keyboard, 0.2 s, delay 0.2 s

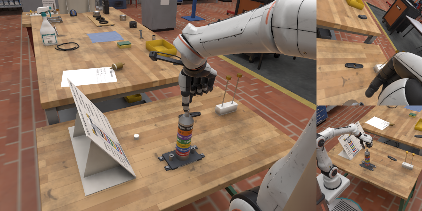R 119 445 706, 0 100 0, 34 0 94, 16, tips 21 40 177, 22 93 178, 9 62 105, -14 57 94, -30 55 84. Base. Camera 725, 2 55 84, 100 -3 0

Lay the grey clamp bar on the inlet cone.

> a1 x1
